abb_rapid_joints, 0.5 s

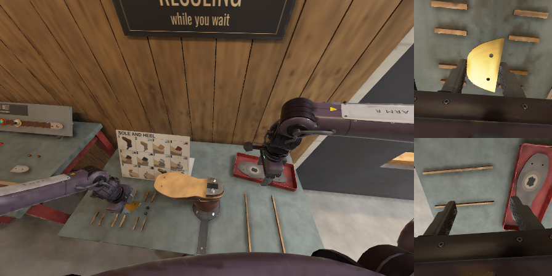R joints 122 58 -127 126 -73 8 74, 385 -242 309, 0 0 -100, 98 -17 0, 80. L joints 76 65 -120 97 -48 -11 20, 381 361 71, 0 0 -100, 99 -17 0, 47. Torso joints 849. Base. Camera 136 -5 800, 68 -5 -74, -7 -100 0
T_ROB_R: MoveAbsJ [122.2,57.8,-126.8,126.3,-73.0,7.8,74.4], vmax, fine, tool0;
T_ROB_R: g_MoveTo 79.6;
T_ROB_L: MoveAbsJ [76.1,65.0,-119.9,97.0,-48.1,-10.8,19.7], vmax, fine, tool0;
T_ROB_L: g_MoveTo 46.9;
Set_torso [849.3];
Set_base [0.0,0.0,0.0];

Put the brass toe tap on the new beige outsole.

T_ROB_R: MoveAbsJ [122.2,57.7,-126.8,126.2,-73.1,7.9,74.3], vmax, fine, tool0;
T_ROB_L: MoveAbsJ [92.6,73.7,-116.7,112.1,-66.8,-8.4,16.5], vmax, fine, tool0;
T_ROB_L: g_MoveTo 37.1;
Set_base [-0.1,0.3,0.0];
